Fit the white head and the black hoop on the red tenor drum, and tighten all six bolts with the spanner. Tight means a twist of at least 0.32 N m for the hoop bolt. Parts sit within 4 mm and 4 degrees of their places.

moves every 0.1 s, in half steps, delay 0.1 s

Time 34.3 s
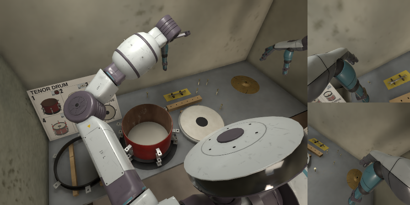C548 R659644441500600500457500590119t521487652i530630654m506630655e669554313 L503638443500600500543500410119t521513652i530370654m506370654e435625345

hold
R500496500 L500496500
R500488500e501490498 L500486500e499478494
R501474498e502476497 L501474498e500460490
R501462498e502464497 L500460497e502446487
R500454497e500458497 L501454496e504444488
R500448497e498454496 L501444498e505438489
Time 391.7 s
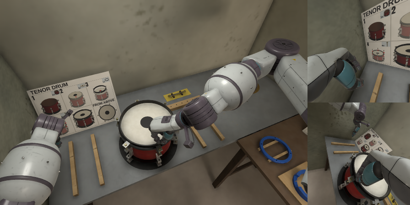C548 R504665336500600499408500540000t520553652i525567655m509555579e621603397 L378686344500600500595500470032t522468653i530416655m506416654e429618223

R491542481500502500500
R494546484500506500500
R498534495502516501500e477518498
R501518498500542500500t503511497i502488496e452516495
R503516499500568500500t502506499i501493498m500500501e419520493
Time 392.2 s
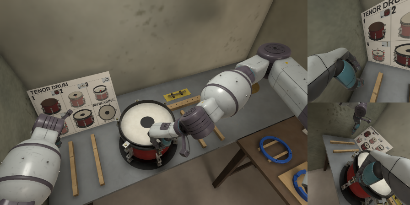C548 R503671334499600500412500548000t519554652i525567655m509555579e616607397 L378686344500600500595500470032t522468653i530416655m506416654e429617223

R500516500501582498500i501493498m500500503e400528491
R499514502502580496500t503504499m500499504e398528486
R501504503502552496500m500499504e431514488
R505490504501522498500
R513472510m500500502
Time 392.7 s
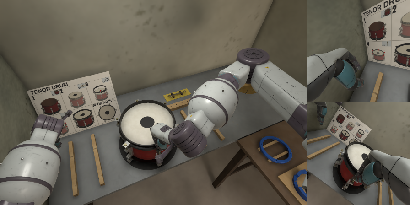C548 R503671333499600499452500587000t519553653i525567655m509554583e596611394 L378687344500600500595500470032t522468653i530416655m506416654e429618223

R518460513
R516470508i501492497
R506488501501500498500t503508498i502491497m500500499
Rt503509497i502490497m500500498
R497502501t503510497i502489497m500501497
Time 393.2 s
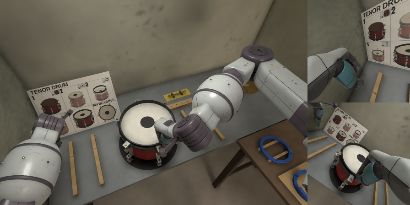C548 R506665335500600500453500588000t520553653i525567655m509555584e599608395 L378686344500600500595500470032t522468653i530416655m506416654e429617223

Rt503510496i502488496m500501497
Ri501489496m500501497
Rt503508497i501490496
Rt503511496i501488495
R499488502500492500500m500500499
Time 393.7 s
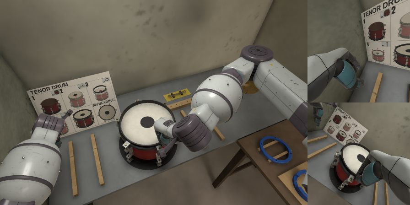C548 R506665335500600500453500588000t520552653i525566655m509556580e598608395 L378686344500600500595500470032t522468653i530416655m506416654e429617223

R502468505500478500500i502488496e531472504
R507452510500462500500m500500499e564460510
R511448514500448500500e592462512
R515456516499438502500e609476507
R513468519497432501500e616488503
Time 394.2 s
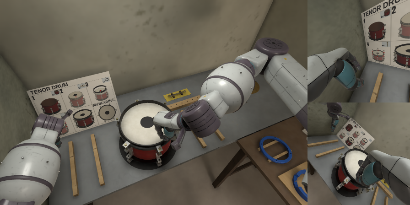C548 R507657337501600500432500574000t519553653i525566655m509556579e609602396 L378686344500600500595500470032t522468653i530416655m506416654e429617223

R513482519497432501500e614496498
R515496520497432501500e603504493
R514498522497432501500e593502490
R515502520497432501500e576506489
R512498521497432503500e561502488
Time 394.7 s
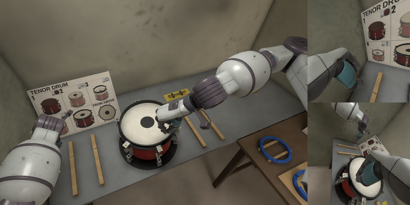C548 R511652342501600501401501516000t519553653i525566655m509556579e635600396 L378687344500600500595500470032t522468653i530416655m506416654e429618223

R513502519497432501500
R514502522497432501500
R512500521497432501500
R512500521497432501500
R513502519498432499500
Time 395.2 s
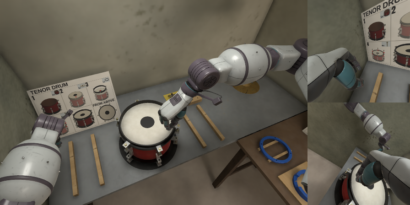C548 R514652347499600501410500456000t519553653i525566655m509556579e645601394 L378686344500600500595500470032t522468653i530416655m506416654e429618223

R513502519497432497500e471510506
R513502519497432497500e464508507
R513500519499432497500e455510508
R513502519499432497500e450512508
R513502519499432497500e444510507
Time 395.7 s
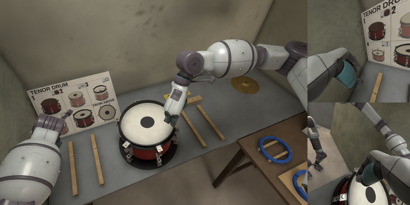C548 R518652352499600500452500412000t519553653i525566655m509556579e638604395 L378686344500600500595500470032t522468653i530416655m506416654e429617223

R513502519499432497500e440506505
R513502519501432498500e438504504
R511504518501430498500e437504504
R512512517502430496500e435506503
R512524517502432496500e440508501
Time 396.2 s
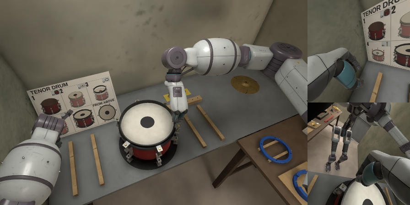C548 R522652357498600499512500401000t519553653i525566655m509556579e625606396 L378686344500600500595500470032t522468653i530416655m506416654e429617223

R511538514502436496500e447514500
R509546513502440496500e453516498
R508548510502452496500
R505544509503468499500
R503536503503482499500
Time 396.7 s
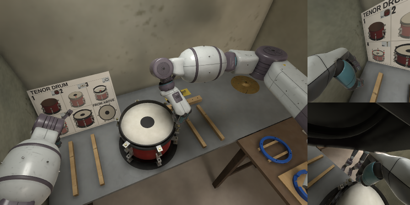C548 R524661360499600499556500417000t519553653i525566655m509556579e613610396 L378686344500600500595500470032t522468653i530416655m506416654e429617223

hold
hold
hold
hold
R510514507
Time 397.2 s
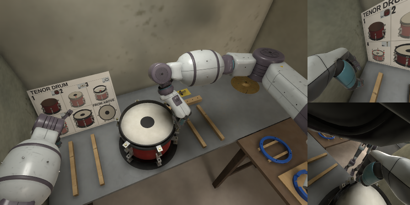C548 R524666361500600500562500422000t519553653i525566655m509556579e612612396 L378686344500600500595500470032t522468653i530416655m506416654e429617223

R516528512
R515534511498506499500
R505530504500518500500
R500518500500556500500e544504501
R498518499500596500500e584502499
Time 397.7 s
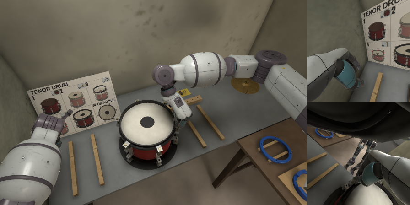C548 R526670362500600501554501416000t519553652i525567655m509556579e615614396 L378686344500600500595500470032t522468653i530416655m506416654e429617223

R499518502500618500500t503508498i501492497e613502495
R500518504497620501500t503506499i501494498m500499503e622500488
R500516504497618503500m500499504e623496482
R500516504497616503500m500499505e617494477
R501516503498604504500e604492476
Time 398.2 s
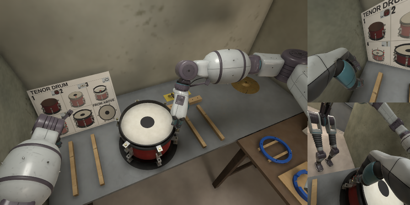C548 R526670363501600501456502410000t519555652i525569656m509555582e640612394 L378686344500600500595500470032t522468653i530416655m506416654e429617223

R501516503498590504500m500500502e585488478
R501516503498582504500
R501516503498578504500m500500501
R502516501499574502500
R499516502499570502500
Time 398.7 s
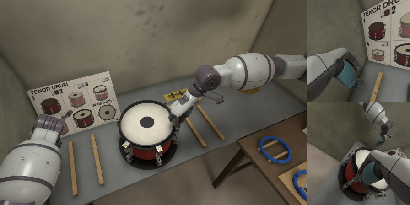C548 R526670363501600500408501461000t519556652i525568656m509555585e660609390 L378686344500600500595500470032t522468653i530416655m506416654e429618223

R499514502499570502500
R501514503501572503500
R501514503502574501500
R500514504500578500500
R500516504500584500500
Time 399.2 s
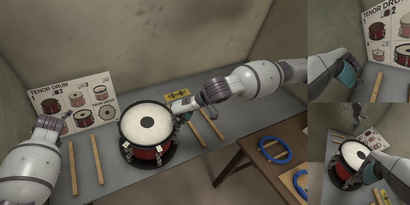C548 R526671363500600500403500524000t518555652i525568655m509555585e663610389 L378686344500600500595500470032t522468653i530416655m506416654e429617223

R500516504501590498500
R499516506501600498500e398532525
R499516506501610498500e371534526
R500514504502598496500i501493498e374532521
R500514500503572495500i501494498m500500499e399530513
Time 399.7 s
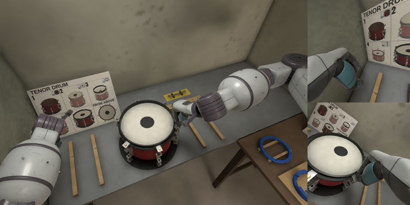C548 R526671363498600498461501592000t518555652i525567655m509555585e643617393 L378686344500600500595500470032t522468653i530416655m506416654e429617223

R500514500503552495500e424522507
R502514501502544496500i501492497e437520502
R500514500502542496500i501492497e442492506
R500514500501540498500t505505499e444454507
R500504500501528498500t504506499i501490497m500500499e459434507
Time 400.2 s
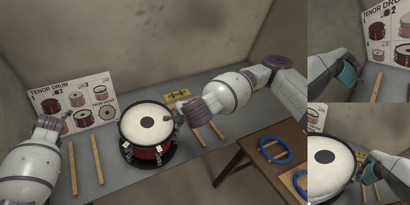C548 R526671363499600500505500600000t517555652i525568655m509555584e624620395 L378686344500600500595500470032t522468653i530416655m506416654e429618223

R500490500t505507498m500500498e477434507
R502486501501478498500t505508498i501488496e514436504
R502486501501444498500t505504498i501492497e555450499
R504488502500426500500i501491497e587466494
R504494502498414499500t505503499i501494498m500500501e613486489
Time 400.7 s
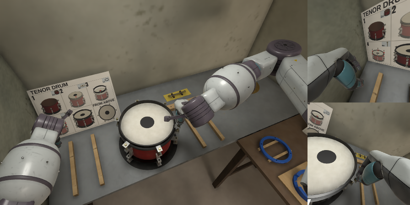C548 R526668364500600500489500599000t517554652i525567655m509555582e624604397 L378686344500600500595500470032t522468653i530416655m506416654e429617223

R501496503497402501500t504496500i500501499m500500505
R498496504498398504500t504489501i499507500m500500508e634492472
R501500503498404504500t504488501i499509500m500501508
R501496503498410504500t502491501m500500506
R498494504498418504500
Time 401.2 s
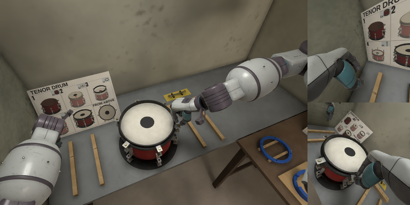C548 R526668364502600501418501558000t521543653i524573655m509555591e652601392 L378686344500600500595500470032t522468653i530416655m506416654e429617223

R496496505497424503500e545488484
R496498505497430503500
R496498505496432503500t500503500i500499500e511486494
R495500502497432503500t500506500i500495500
R495498502497432501500
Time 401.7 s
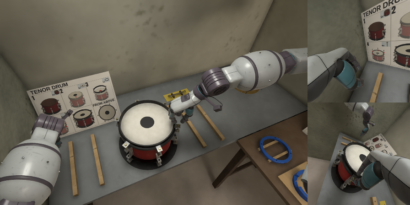C548 R526667364501600501400501495002t521542653i524575655m509554593e663598389 L378686344500600500595500470032t522468653i530416655m506416654e429617223

R496498500497432501500t500505500i501495500
R494498499497430501500t500505500i501495500
R494498499498426499500i501495500
R495500497498420499500t500504500i501495500
R494500495498412499500t500503499i500497499
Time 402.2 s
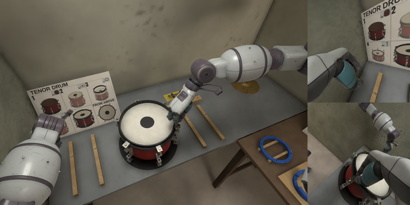C548 R525667364500600501418500442000t522549653i525568655m509554593e655600391 L378686344500600500595500470032t522468653i530416655m506416654e429617223

R492500494499398497500t501508497i501492497m500500497e399510523
R493498492499386497500t501513496i502488496m500499496e377504522
R494496489499380497500t501513496i502487496e371502517
R498498486499378497500m500500496e367502511
R500496487502378496500m500500496e377496504
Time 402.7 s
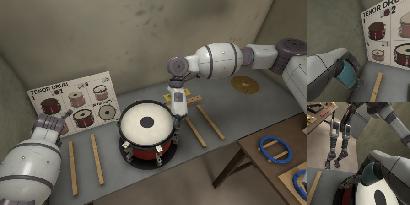C548 R524666362499600500508500400000t521551653i525566655m509553589e631602396 L378686344500600500595500470032t522468653i530416655m506416654e429617223

R501496487502396496500m500500496e399494499
R499496493502440496500m500500496
Rm500500496
R502500501m500500496
Rm500500497
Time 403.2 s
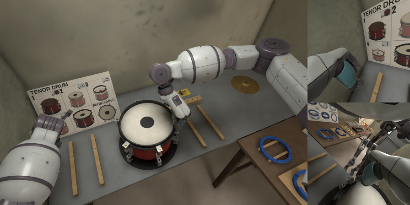C548 R524666361500600500562500422000t521551653i525566655m509554583e611602396 L378686344500600500595500470032t522468653i530416655m506416654e429617223

Rm500501498
Rm500501498
R498500499m500502498
R498500499
hold
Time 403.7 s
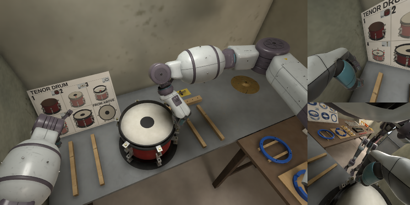C548 R524666361500600500562500421000t521551653i525566655m509555579e611602396 L378686344500600500595500470032t522468653i530416655m506416654e429617223

hold
R510514507
R518526513
R515532511500504500500
R505526504500518500500
R500518500500556500500e546506501
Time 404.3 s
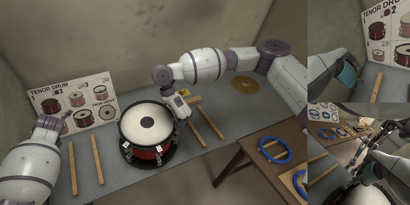C548 R526670362500600500561500421000t521551653i525566655m509556578e614604397 L378686344500600500595500470032t522468653i530416655m506416654e429617223

R500516500500596500500t501508498i501492498m500500501e584504499
R499516502500616500500t501506498i501494498m500499503e608506495
R500516504497620501500m500499505e620506489
R500516504497618503500t501507498i501491497e620504483
R500516504498612504500t501509498m500500503e616500479
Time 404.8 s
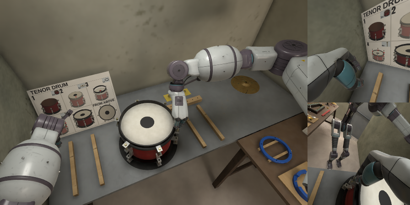C548 R526670362501600502497502400000t520551653i525566655m509555580e634603396 L378686344500600500595500470032t522468653i530416655m506416654e429617223

R500516504498600504500t502509498i501492498m500500502e599494478
R500516504498586504500t501501500i500499500m500499504
R501516503498578504500t502509498i501492498m500499503
R501516503498572504500m500500501
R501516503498568504500
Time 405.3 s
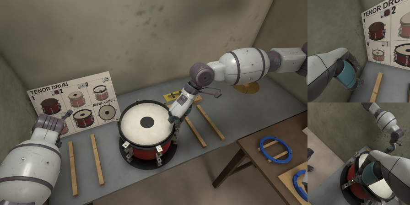C548 R525670363501600501416502446000t520552653i525567656m509554587e656601391 L378686344500600500595500470032t522468653i530416655m506416654e429618223

R501516503499566502500
R502516501499566502500m500500499
R501516503499568502500
R501516503499568502500
R501516503500568500500
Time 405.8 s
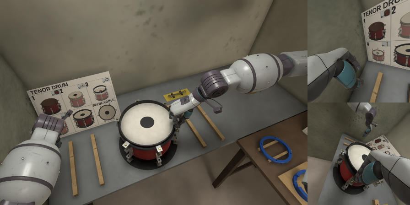C548 R526670363500600500400500497000t519553653i525567656m509555586e662602389 L378686344500600500595500470032t522468653i530416655m506416654e429618223

R499518502500574500500
R499518502501582498500t502501499i500497499e447514519
R499516502503588499500t502500499m500500503e425512525
R498516504503596499500t503501499i501496499m500500504e399514528
R499514502501604498500t503506498i501493498m500500503e373516527
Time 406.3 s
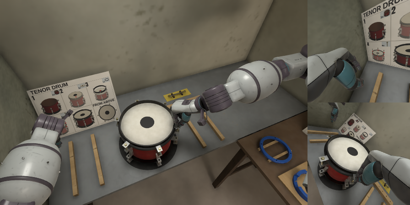C548 R526671363499600499425500566000t519552653i525565655m509554586e653604392 L378686344500600500595500470032t522468653i530416655m506416654e429617223

R502514501502612496500t503512497i502489496m500500498e354520525
R502514501503616495500t503510498i501492497e347530515
R501506498503594495500t503504499i500497499m500500499e376520506
R500494500503550495500t504505498i501494498e428482504
R502486501502498496500t504506498e486448502
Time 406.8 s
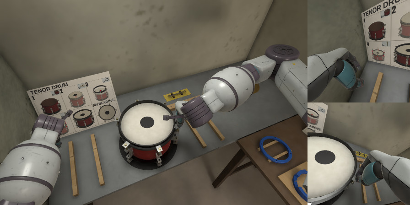C548 R526671363498600499508501600000t518552653i525566655m509554586e622609396 L378686344500600500595500470032t522468653i530416655m506416654e429617223

R502484501503452497500t504508498i502491497m500500499e539448501
R504486500503428499500t504512497i502488496m500500497e579466495
R504494500500414500500t503509497i501490497e611484490
R501496503497404501500t503501499i500498499m500500502
R500498504499398502500t503492500i499507500m500500507
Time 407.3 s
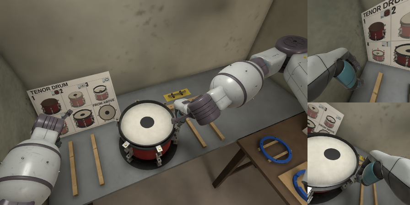C548 R526668364501600500470500595000t519552653i525565655m509555585e633599396 L378686344500600500595500470032t522468653i530416655m506416654e429617223

R500498504499402502500t502490500i498511501m500500507e619498472
R501498503498408504500t502492500i498512501m500500505
R498496504497416503500i499506499
R496496503496424505500i500502499e553496481
R496498505497432503500e532484488
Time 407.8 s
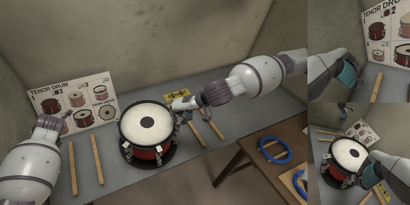C548 R526668364502600501412501547002t521542653i524575656m509554592e659599390 L378686344500600500595500470032t522468653i530416655m506416654e429617223

R496500505496434503500t500501500i500499500
R495498502497434503500t500505500i500496500
R496500500497434501500
R496498500497434501500t500505500i500495500e479496508
R496498500497434501500t500504500i501495500e471508511
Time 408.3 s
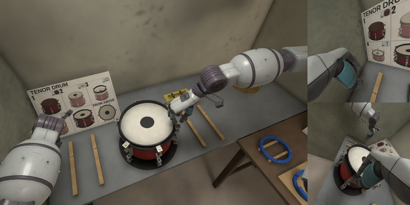C548 R525667364501600501402501481000t521544653i524572655m509554593e661597389 L378686344500600500595500470032t522468653i530416655m506416654e429617223

R494500499498430499500t500504500i501495500
R495502497498424499500t500504500i501495500
R492498498498420499500t500504500
R494500495499408497500t500503499i500496499
R493500492499392497500t501507497i501492497m500500497
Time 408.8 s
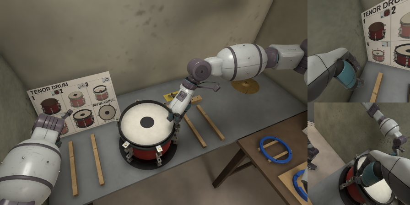C548 R524667364499600501433500425000t521549653i525567656m509554593e650600393 L378686344500600500595500470032t522468653i530416655m506416654e429617223

R494498489499382497500t501512496i502487496m500499496e372508520
R494498489499380497500t501513496i502487496e368500514
R497496488500384496500m500500496e373486507
R501498487502388496500t501510497i501490496m500500496e389480501
R502496490502414496500t501508498i501494498m500500496e415482498
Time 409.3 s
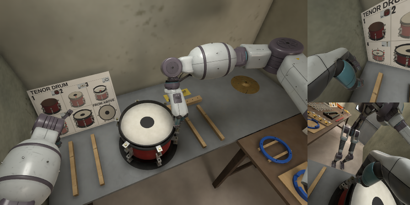C548 R523666362498600500518500402000t521550653i525564655m509553589e621601397 L378686344500600500595500470032t522468653i530416655m506416654e429617223

R501496494502456496500t501510497i501492497m500500496
Rt502513496i502488496m500500496
Rt502513496
Rm500501497
Rt502511496i502489496
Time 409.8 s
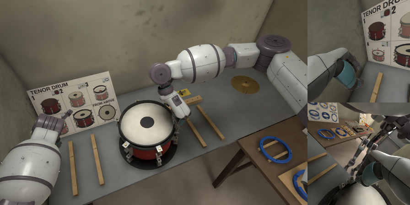C548 R524666361500600500562500422000t521551653i525565655m509554582e611599396 L378686344500600500595500470032t522468653i530416655m506416654e429618223

Rt501508498i501492498
R504506502t501509497i501491497m500500501
R513520510t502513496i502487496m500501500
R518530513500502500500t502511496i502489496
R512532508500508500500t501508498i501492498
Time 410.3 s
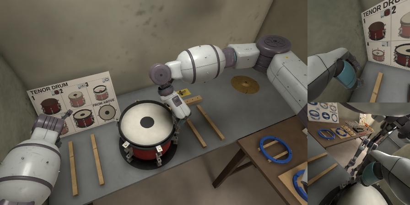C548 R525668361500600500562500422000t521551653i525565655m509555581e612600397 L378686344500600500595500470032t522468653i530416655m506416654e429618223

R504524502500528500500t501502500i500501500m500499504
R498516499500568500500m500499508e557506500
R497516501500604500500m500499509e591506498
R498516504499618502500m500500507e615506494
R500516504497620503500m500500505e622506488
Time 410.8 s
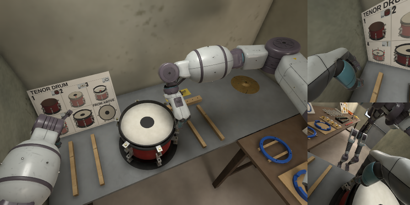C548 R526671362501600502523502403000t520549654i525564655m509554587e623601397 L378686344500600500595500470032t522468653i530416655m506416654e429617223

R500516504497616503500e623502482
R500516504497610503500e609500478
R500516504498594504500e594500478
R503516504498582504500e574496479
R501516503498576504500e559496481
